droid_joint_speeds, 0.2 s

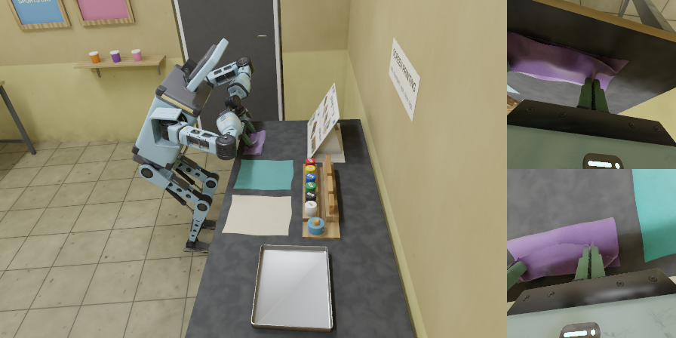R joints 118 29 -88 133 57 -99 102, 441 -79 44, 49 0 -87, -1 -100 -1, 3. L joints 141 24 -109 131 -114 79 -68, 443 69 44, 48 -1 -88, 0 100 -1, 3. Torso joints 308. Base. Camera 759 -1808 1112, -14 80 -58, 99 12 -9

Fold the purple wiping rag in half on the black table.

[-0.16, -0.02, -0.19, 0.09, -0.27, 0.02, 0.15, 0.96, -0.23, -0.06, -0.11, 0.12, -0.36, 0.10, 0.26, 0.95, 0.028, 0.000, 0.000, 0.00]
